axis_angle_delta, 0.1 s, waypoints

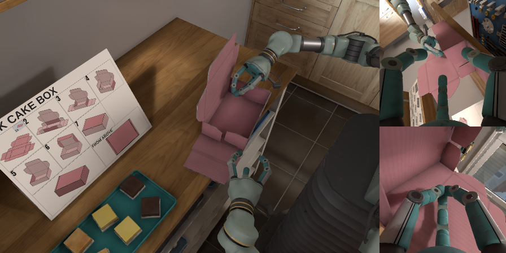R 556 -54 949, 14 91 -40, 5 40 92, 0, tips 0 -3 146, 3 6 147, -7 4 146. L 384 155 935, 37 -91 -16, -5 15 -99, 61, tips 0 43 148, 32 -18 147, -31 -18 148. Base. Camera 246 633 1686, 37 -50 -78, -80 -61 1

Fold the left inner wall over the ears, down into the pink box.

right position: 0.0 0.0 -0.7; rotation: 0.95 0.06 0.30 1.7; gripper: 3.3; thumb: 0.0 2.3 -1.6; index: -2.9 -2.0 -2.7; middle: 2.9 -1.6 -2.5
left position: -2.0 2.0 -3.5; rotation: -0.81 -0.34 0.48 9.4; gripper: 8.4; thumb: 0.0 0.7 -0.1; index: 1.2 -0.7 -0.1; middle: -1.2 -0.7 -0.1
base: 0.0 0.0 0.0
